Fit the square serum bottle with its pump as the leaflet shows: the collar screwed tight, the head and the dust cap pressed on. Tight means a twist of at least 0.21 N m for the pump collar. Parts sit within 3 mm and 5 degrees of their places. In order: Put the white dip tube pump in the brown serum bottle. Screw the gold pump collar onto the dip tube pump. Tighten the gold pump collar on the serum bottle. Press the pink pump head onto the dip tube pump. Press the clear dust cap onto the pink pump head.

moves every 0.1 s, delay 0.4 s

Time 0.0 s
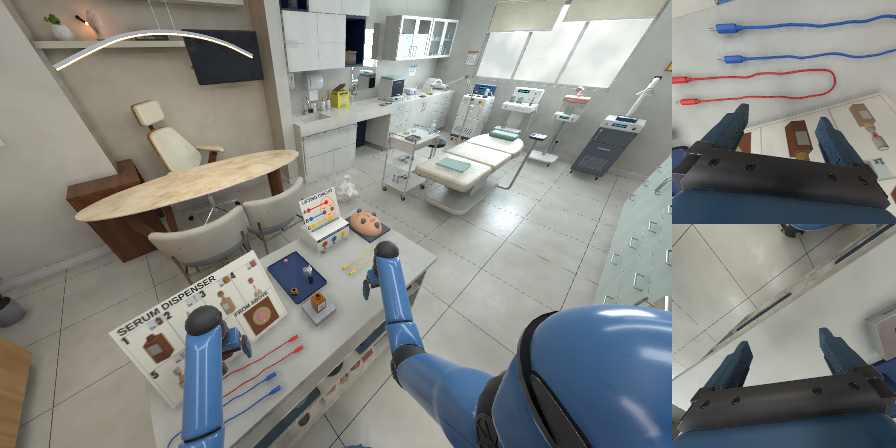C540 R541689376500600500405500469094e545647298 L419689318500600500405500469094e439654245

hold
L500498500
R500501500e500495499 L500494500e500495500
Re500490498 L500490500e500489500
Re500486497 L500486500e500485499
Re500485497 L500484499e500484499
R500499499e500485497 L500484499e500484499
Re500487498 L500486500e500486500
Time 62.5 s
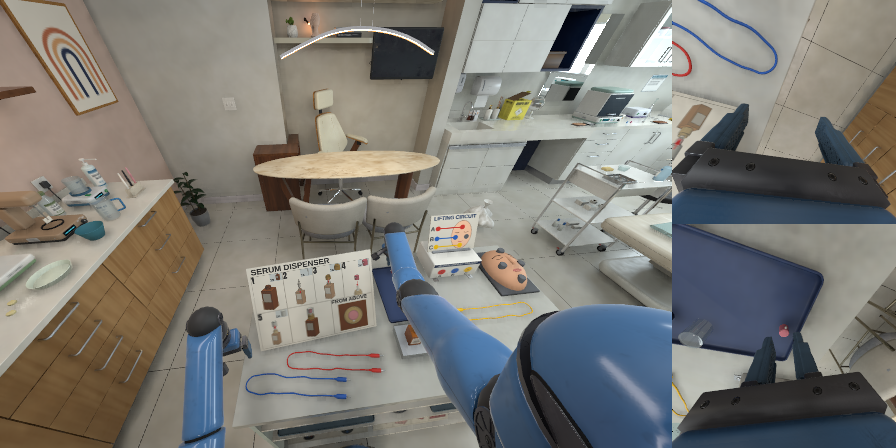C540 R564694414517598512442500581027e551621328 L419691318500600500405500469094e439653244

L500500499
hold
hold
R500502499500500500494
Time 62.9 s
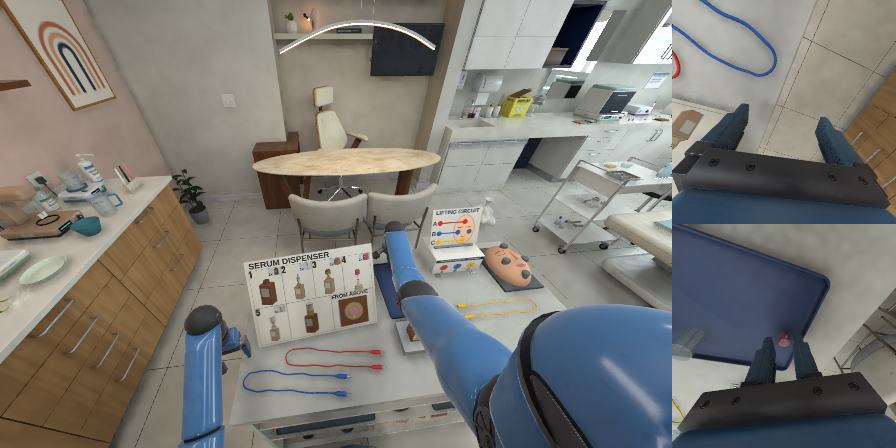C540 R564692414517598512442500581027e551623328 L419689318500600500405500469094e439654244

R501505499
R501507499
R500507500
R500506500
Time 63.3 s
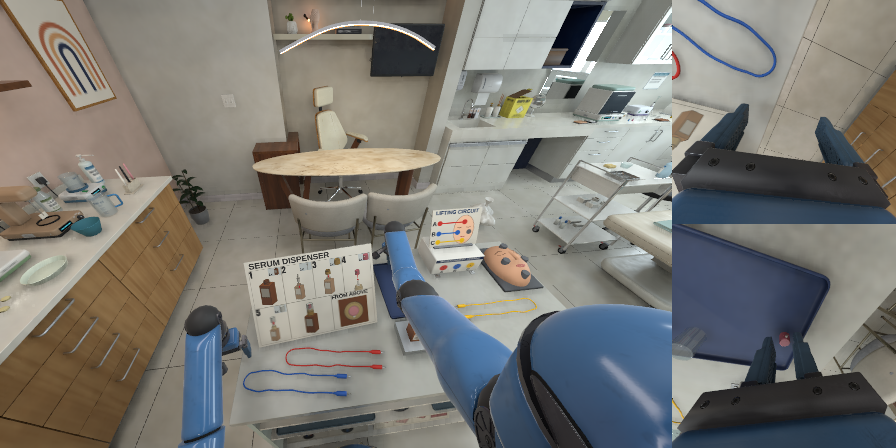C540 R564692414517598512442500581027e551623328 L419689318500600500405500469094e439654245

R500505500
R500503500
R500502500
hold
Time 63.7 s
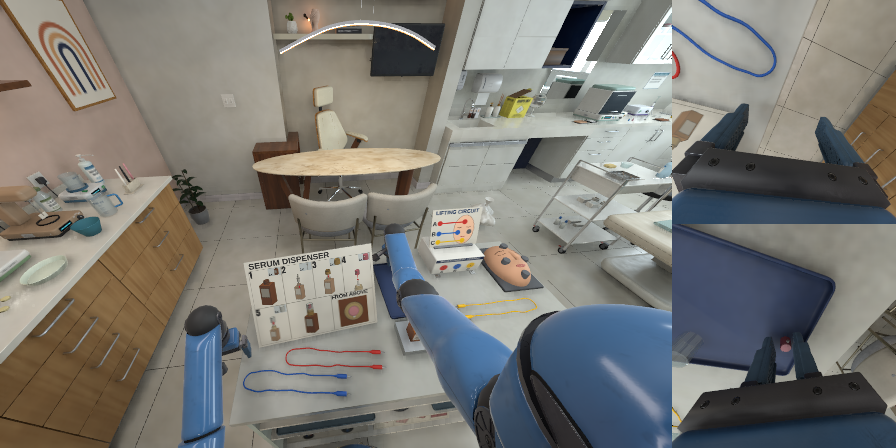C540 R564695414517598512442500581027e551622328 L419690318500600500405500469094e439654244

hold
hold
hold
R500500500500500500494
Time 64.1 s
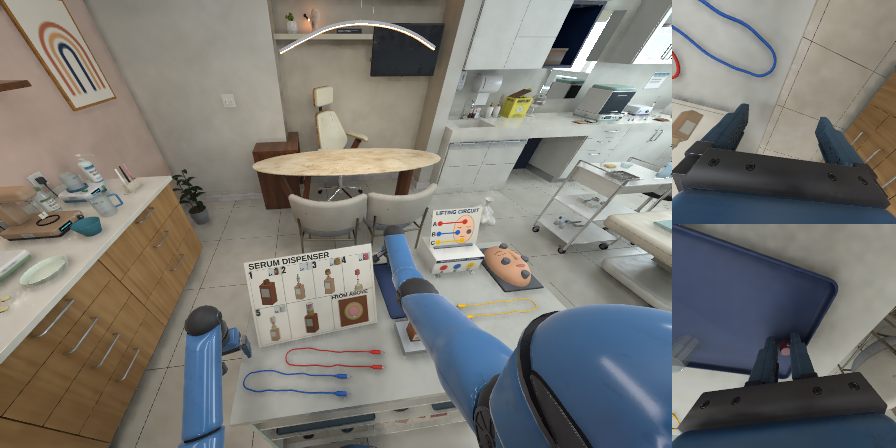C540 R564697414517598512442500581021e551621329 L419690318500600500405500469094e439654245

hold
hold
R500499500500500500494
hold
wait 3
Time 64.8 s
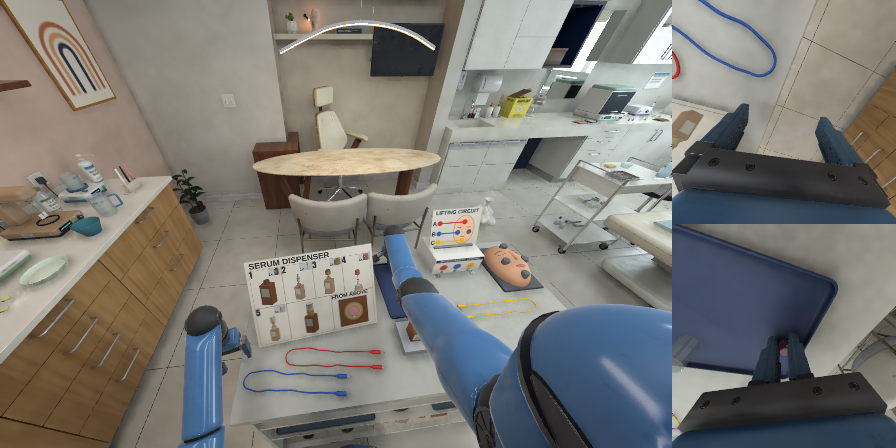C540 R564697414517598512442500581015e551621329 L419690318500600500405500469094e439654244

R500498500 L500498500
R500492500e499493499 L500492500e500493500
R500485499e499485500 L500484500e500484500
R500477499e499481499 L500477500e500479501
R500473499e499482498 L500473499e500479502
R500476500e500481499 L500476499e500480501
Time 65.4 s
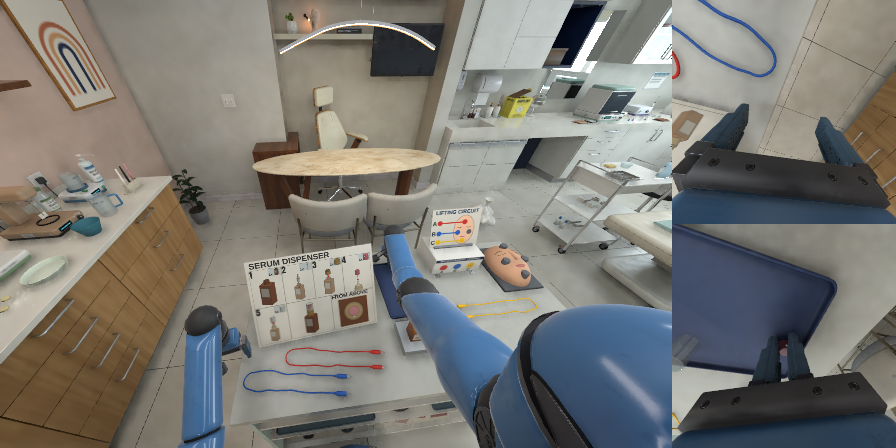C540 R564696414517598512442500581015e551621329 L419689318500600500405500469094e439654245

R500480500e500480500 L500481500e500480500
R500481500e500480500 L500482500e500480500
R500481500e500480500 L500481500e500480500
R500480500e500480500 L500480500e500480500
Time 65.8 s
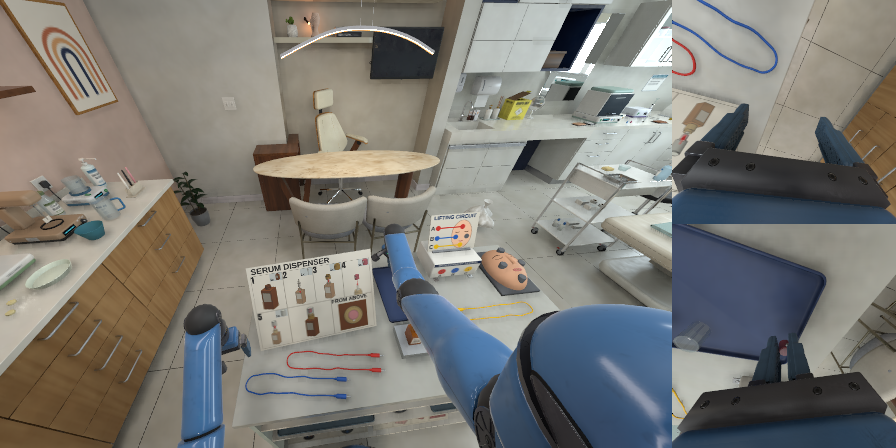C540 R564694414517598512442500581015e551621329 L419687318500600500405500469094e439653245

R500481500e500479501 L500482500e500480500
R500487500e500478502 L500487500e501481498
R500495499e500488501
L500499499
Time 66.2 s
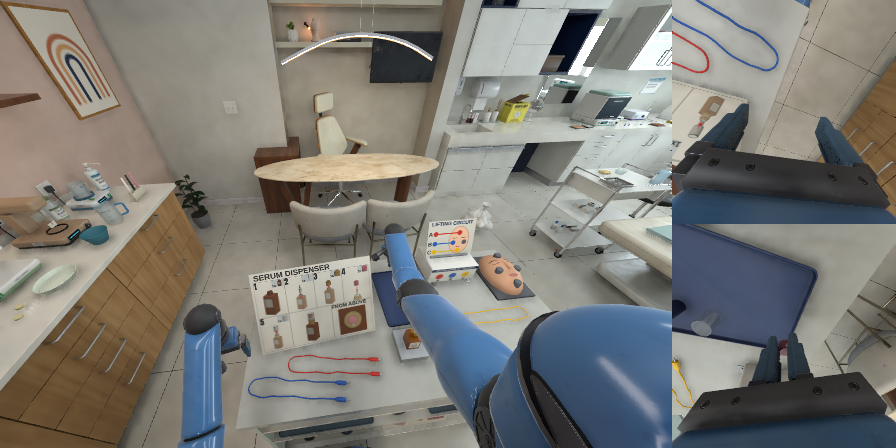C540 R564695414517598512442500581015e551621328 L419688318500600500405500469094e439653245

hold
R500499501
hold
R500499499
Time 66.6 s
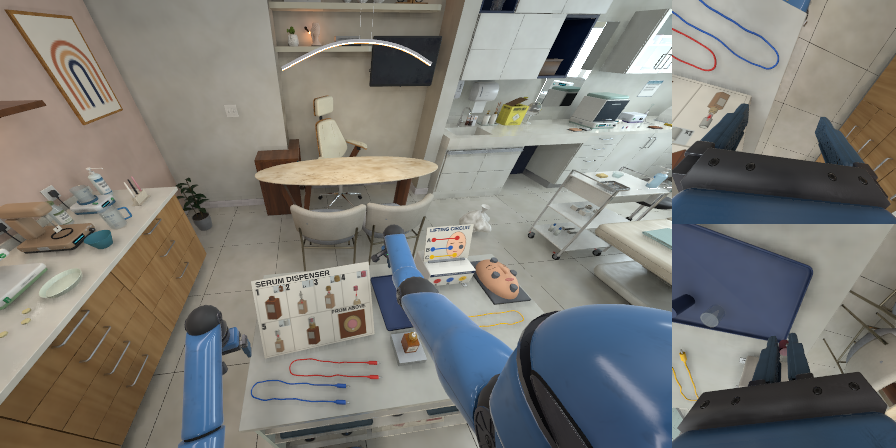C540 R564697414517598512442500581015e551622329 L419690318500600500405500469094e439654245

R501498495500498500500
R501497489500494500500
R503494483500491500500
R504492478500488500500
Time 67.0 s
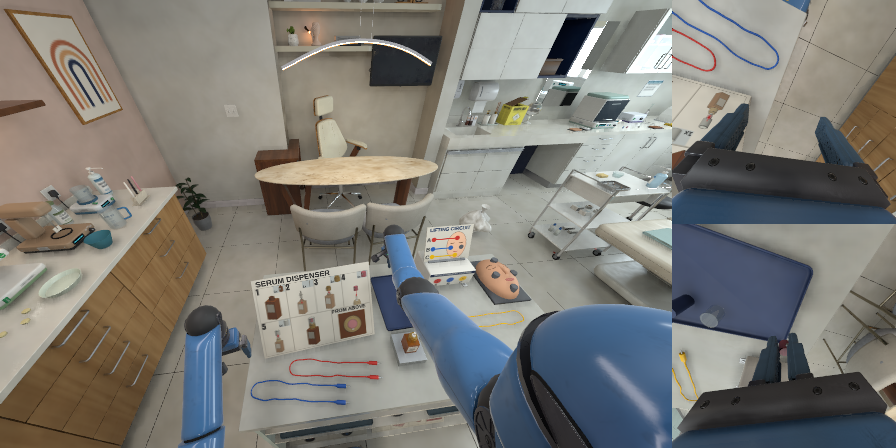C540 R564697414517598512442500581015e551621329 L419690318500600500405500469094e439654244

R505491474500486500500
R505491471500485500500
R505491471500485500500
R505491472499484500500
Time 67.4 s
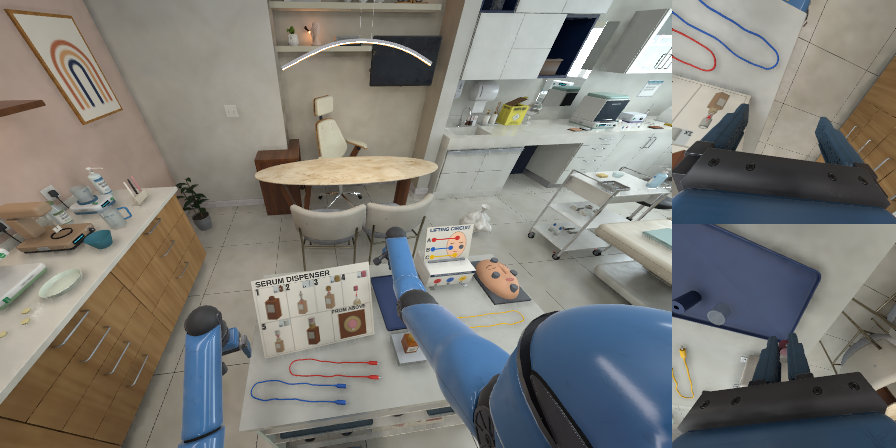C540 R565695409515598514434500575015e551632319 L419689318500600500405500469094e439654244

R505491472499484499500
R504492472500484500500
R504492472500485500500
R504492471499485500500
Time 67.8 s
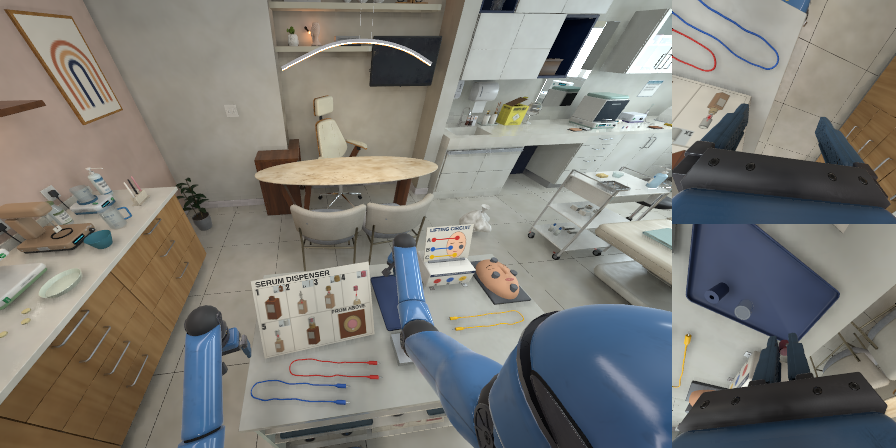C540 R567691397512598518418499558015e553643306 L419689318500600500405500469094e439654245

R503493471499484500500
R502495472500484500500
R500497473500484500500
R499497475500485500500
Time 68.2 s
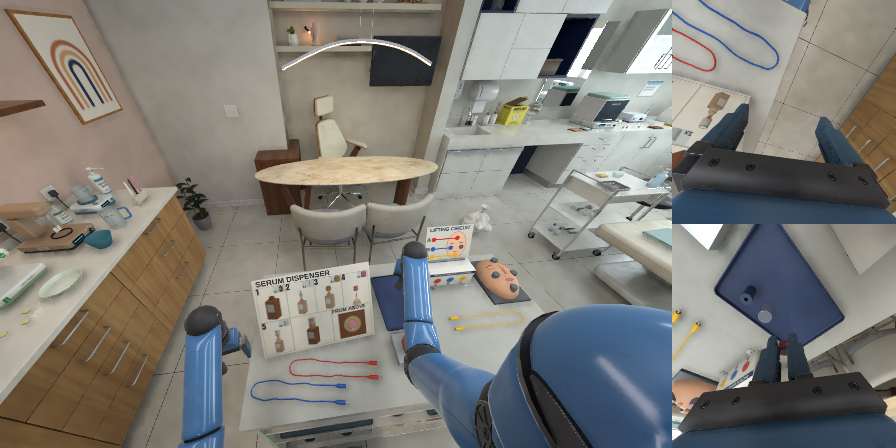C540 R569687384508598520407500537015e553649294 L419689318500600500405500469094e439654245

R498497475499485500500
R498498475499484500500
R498499475500484500500
R498499475500485500500
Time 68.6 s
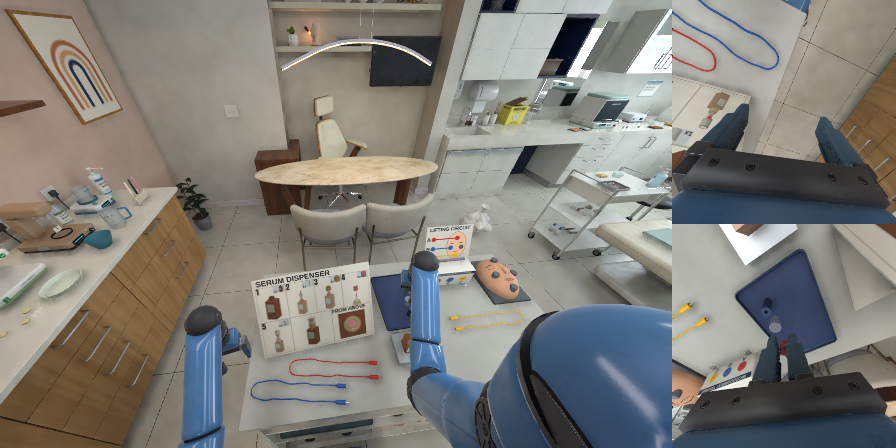C540 R570685372503598521401500513015e553653284 L419689318500600500405500469094e439654245

R498498474500485500500
R499498473500484500500
R499498474499484500500
R499498474499485500500
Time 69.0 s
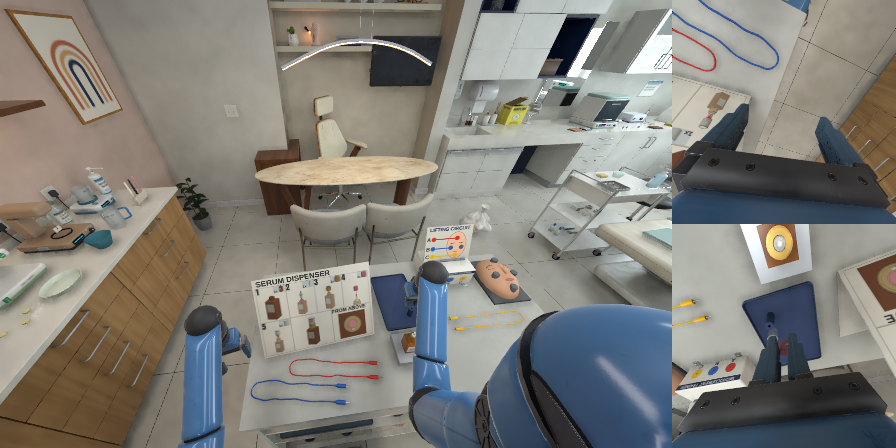C540 R569684361498598521401500489015e552655275 L419689318500600500405500469094e439654245

R499499474500485500500
R500501475500485500500
R500503477500486500500
R499504481499489500500
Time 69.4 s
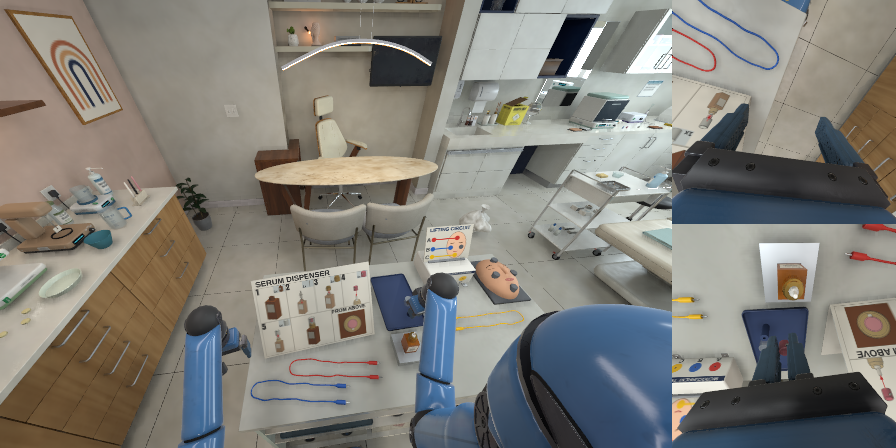C540 R568683351494598520405500468015e551656268 L419689318500600500405500469094e439654245

R499504487499493500500
R499504493500496500500
R499503497
hold
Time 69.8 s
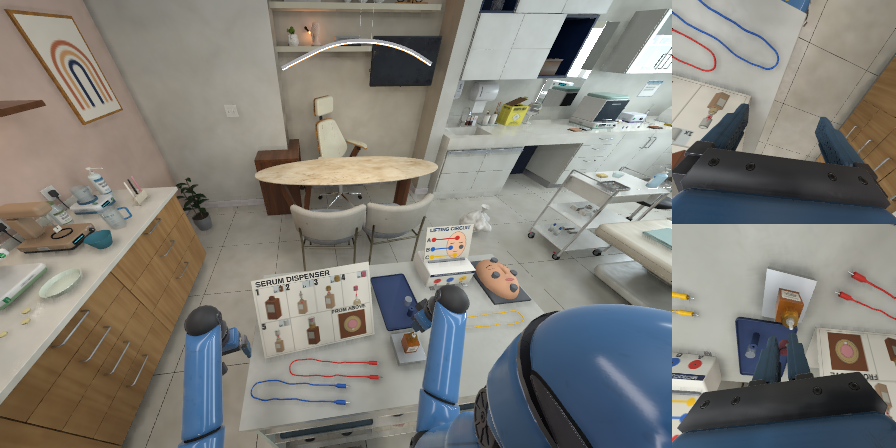C540 R568684339489598518416500446015e548657259 L419689318500600500405500469094e439654245

hold
R499501500500500500490
R498501500
hold
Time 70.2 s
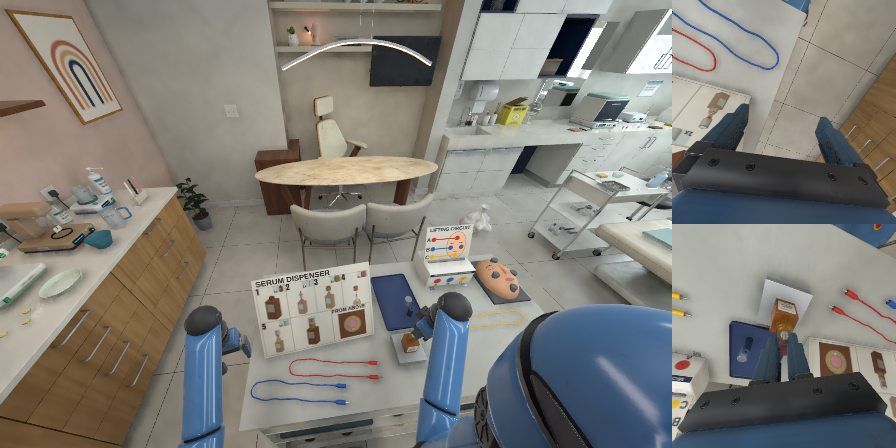C540 R567685336488598517419500442015e547657257 L419689318500600500405500469094e439654245

R500500500
hold
hold
R500500500
hold
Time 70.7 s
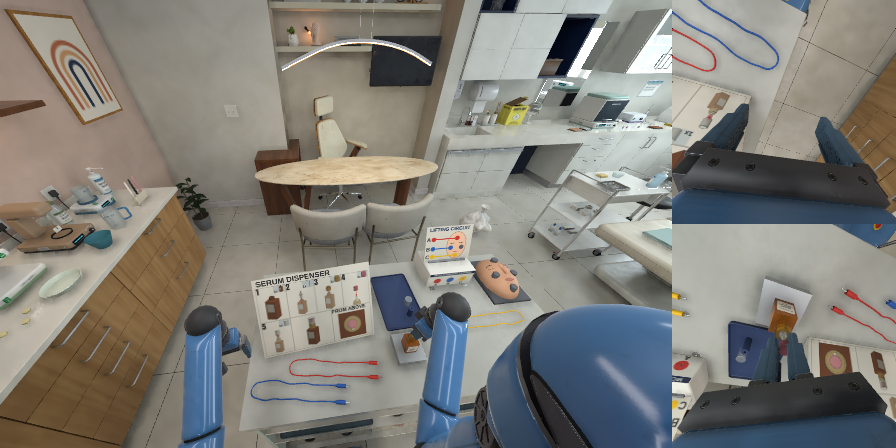C540 R567686336488598517419500442015e547657256 L419689318500600500405500469094e439654245

hold
R500500500
R500501500
hold
R499502500
R499503500
R500503500
R500504500
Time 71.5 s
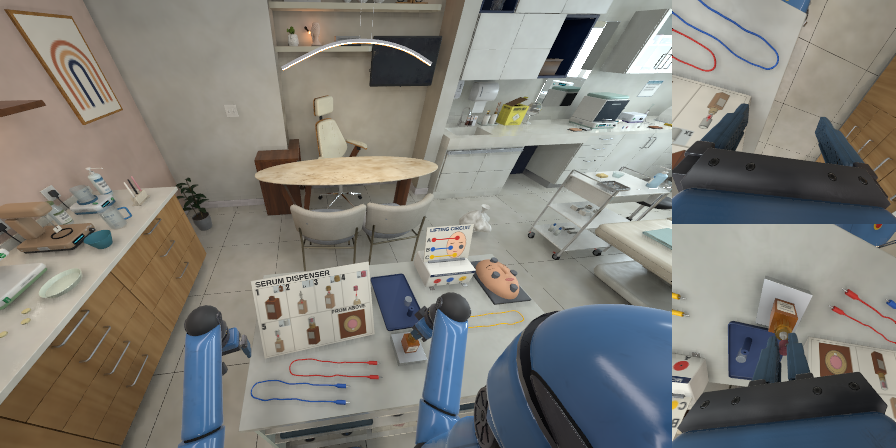C540 R567686336488598517419500442015e547657256 L419689318500600500405500469094e439654245

R500504500
R500505499
hold
R499504500
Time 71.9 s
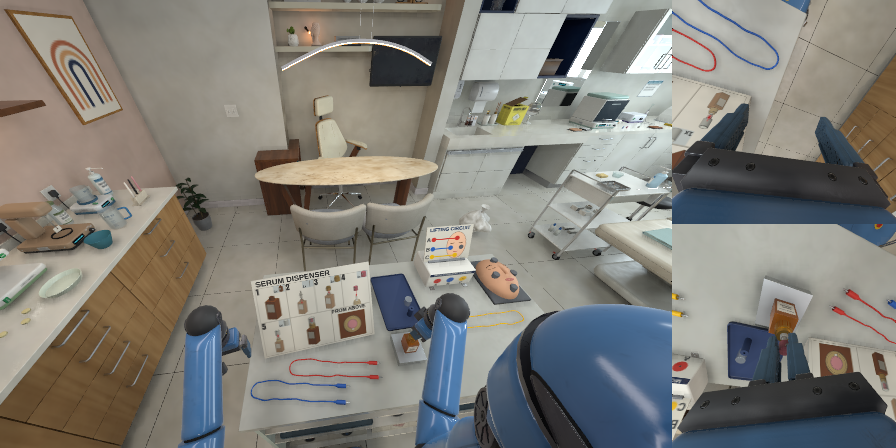C540 R567687337488598517419500442015e547657256 L419689318500600500405500469094e439654245

hold
hold
R500505499
R500506500
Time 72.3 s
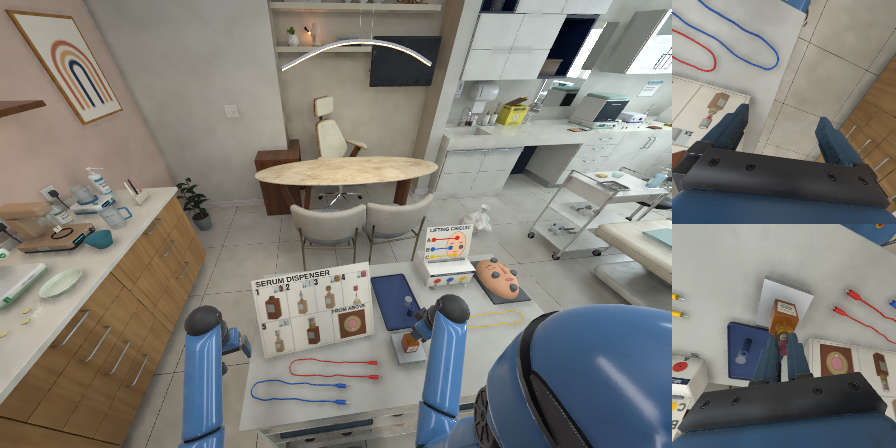C540 R567688337488598518419501442015e547657256 L419689318500600500405500469094e439654245

R499507500
R499506499
R499506499
R499507499
hold
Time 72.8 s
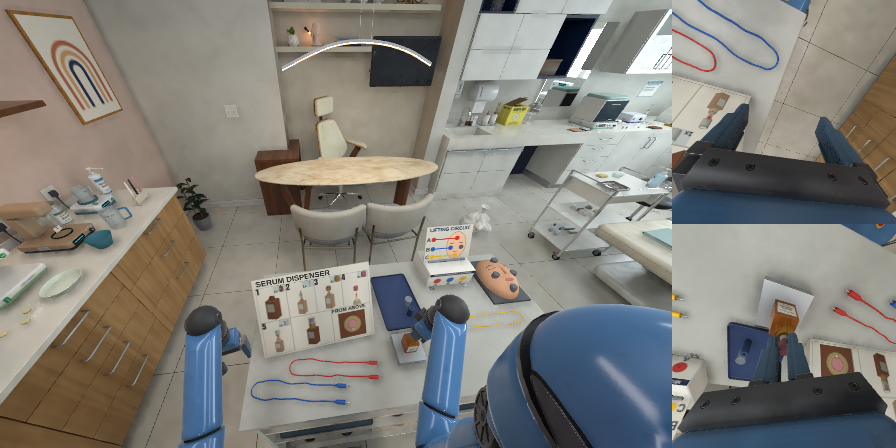C540 R567689337488598518419500442015e547657256 L419689318500600500405500469094e439654245

hold
hold
R499509499
R499510499
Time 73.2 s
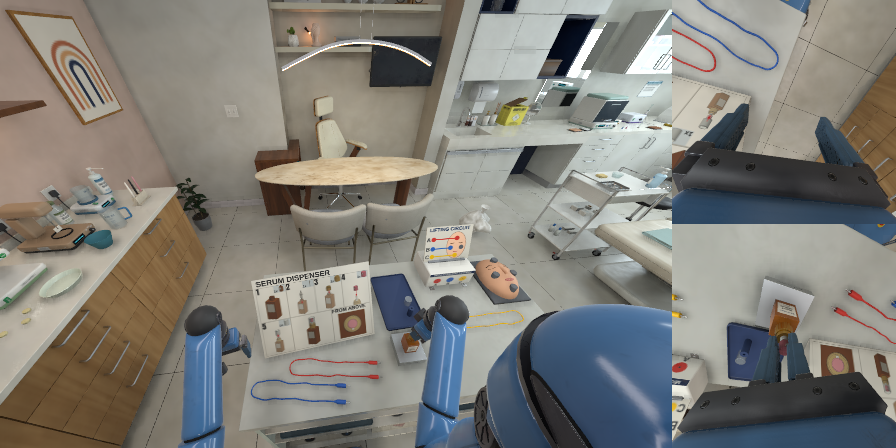C540 R567689337488598519419501442015e547657256 L419689318500600500405500469094e439654245

R499511499
R499513499 L501500502
hold
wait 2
R499509500
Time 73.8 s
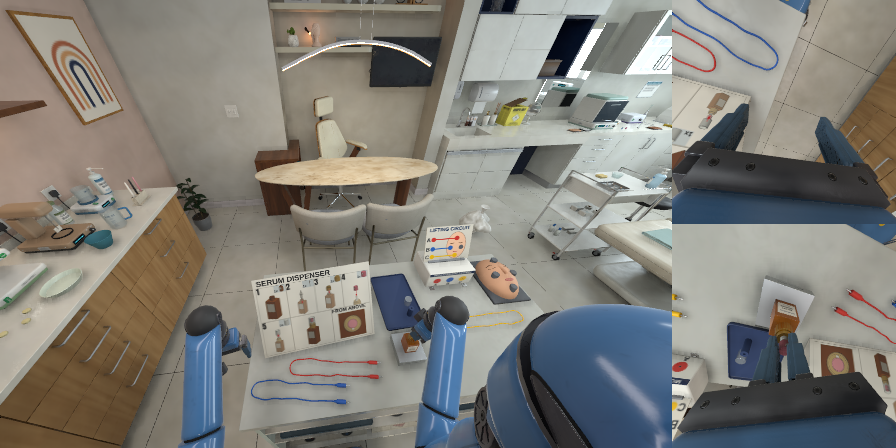C539 R567689337488597519419502442015e547657256 L419689319500600500405500469094e440654246

R499506500
R499503500
R499500500
R499498500
R499497500
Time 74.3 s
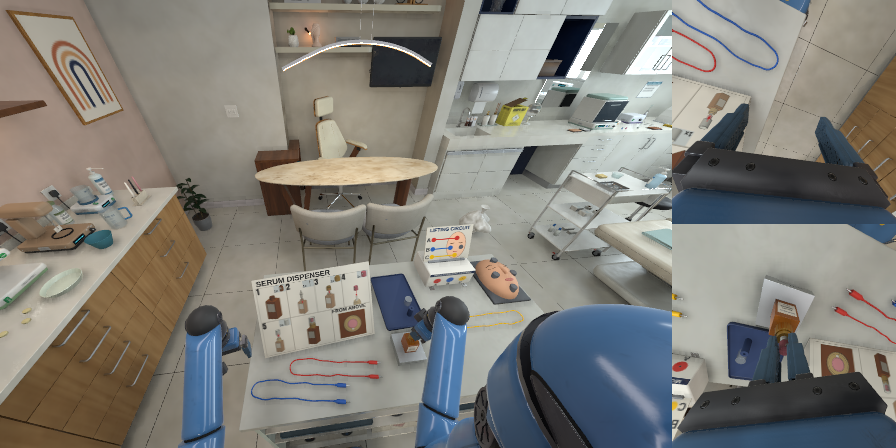C539 R567689337488597519419501442015e547657256 L419689319500600500405500469094e440654246

hold
hold
hold
hold
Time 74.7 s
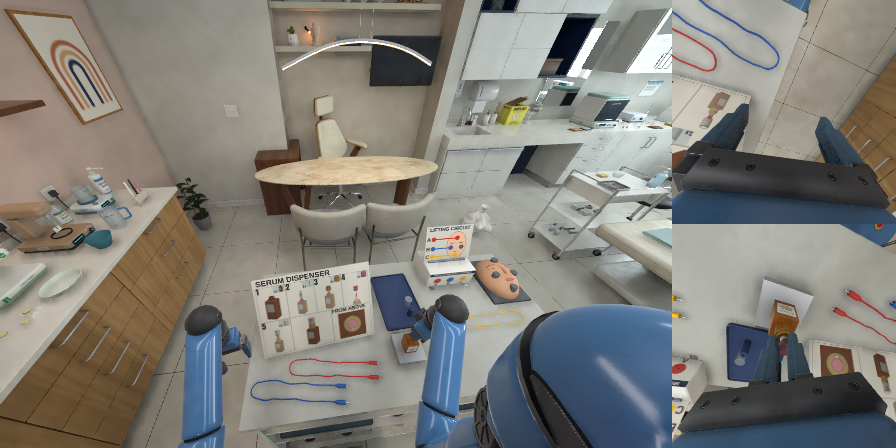C540 R567688336488598517419500442015e547657255 L419689318500600500405500469094e439654245

R501500500
R501501500
R501501500
hold
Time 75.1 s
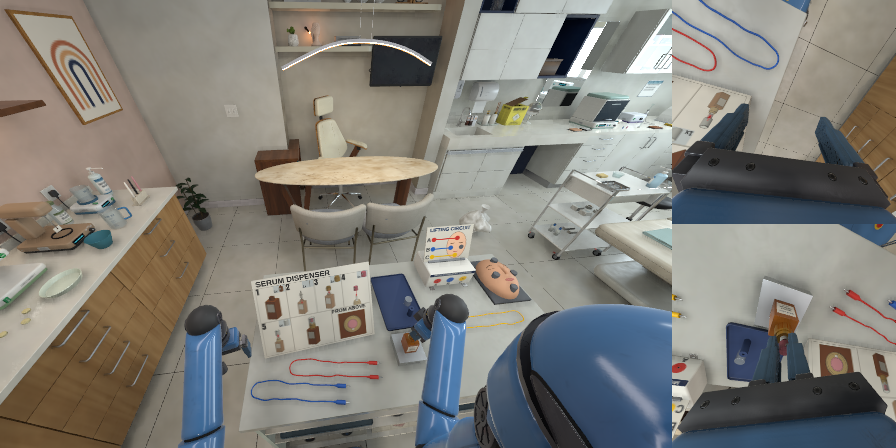C540 R567688336488598517419500442015e547657256 L419689318500600500405500469094e439654245

hold
R500500499500500500528
hold
R500500500
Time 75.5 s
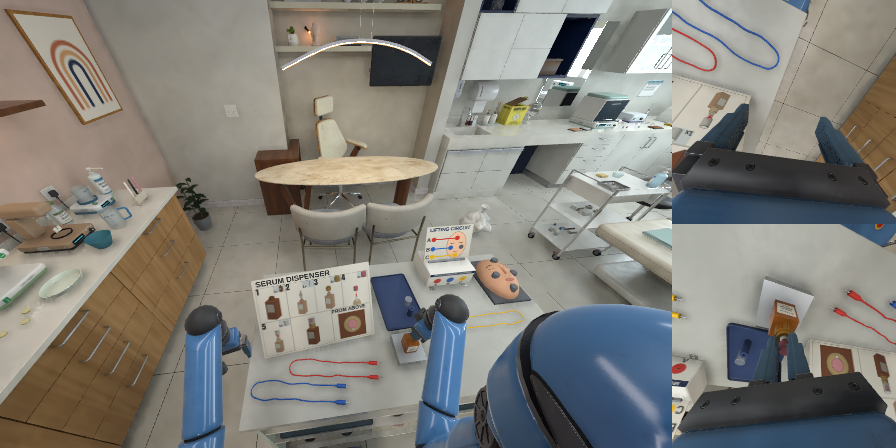C540 R567689336488598517419500442015e547657256 L419689318500600500405500469094e439654245

hold
hold
hold
hold
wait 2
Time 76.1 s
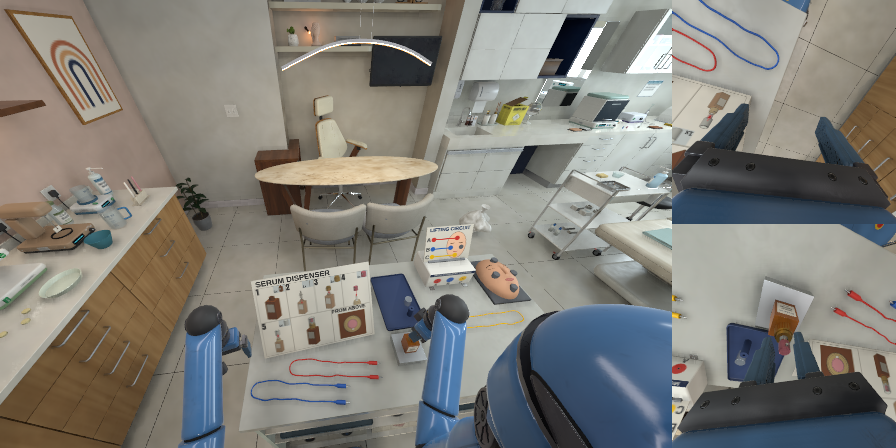C540 R567689337488598517419500442043e547657256 L419689318500600500405500469094e439654245

hold
R500496501500501500500
R500491503500503500500
R500487507500504500500
R500486510500506500500
R502490516500508500500
R504495521500509500500
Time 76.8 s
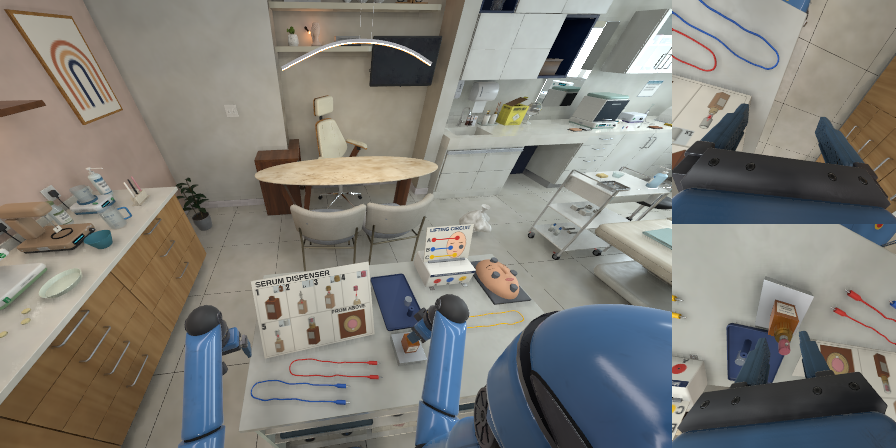C540 R567688337488598517418500443043e547657257 L419689318500600500405500469094e439654245

R505499524500510500500
R505502526500510500500
R505503527500510500500
R505504527500510500500
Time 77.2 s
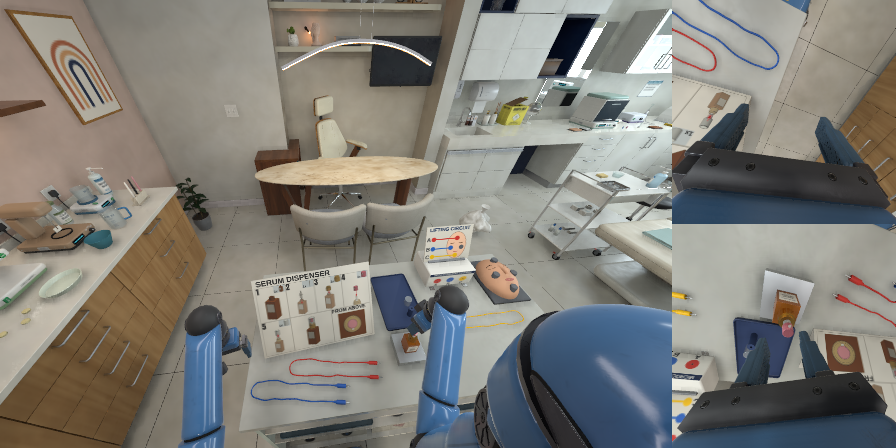C540 R568683343490598518413500452043e550657264 L419689318500600500405500469094e439654245

R506507525500509500500
R506510523500508500500
R506513521500508499500
R506515521500508499500
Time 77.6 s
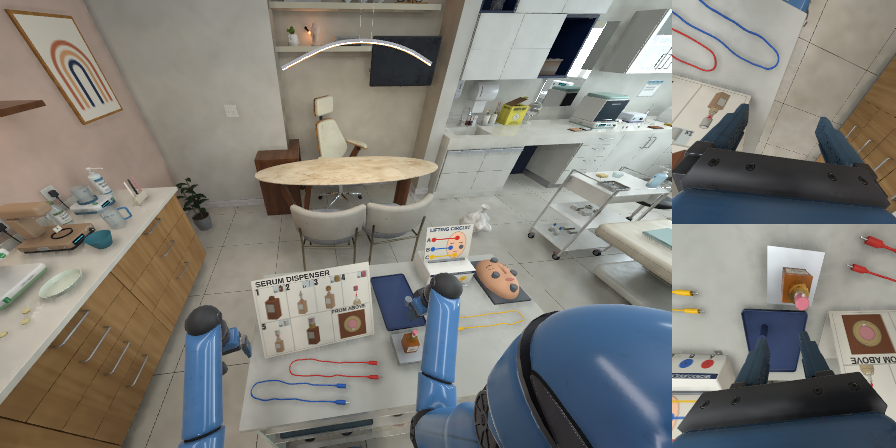C540 R570684354493598519406500466043e552655273 L419689318500600500405500469094e439654245

R506516521500507500500
R506516521500507500500
R506515521500508500500
R507515521500508500500
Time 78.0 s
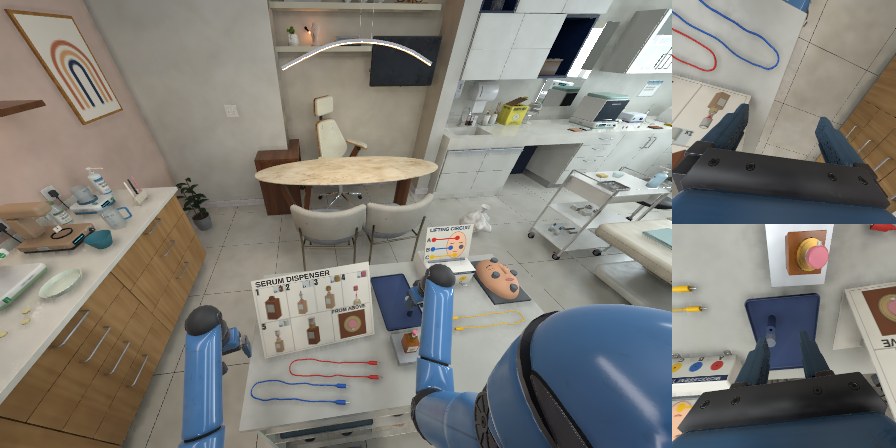C540 R572688363495598519403500476043e554654278 L419689318500600500405500469094e439654245

R507516521500507500500
R507516521501507500500
R506517519501507499500
R505518516500507499500
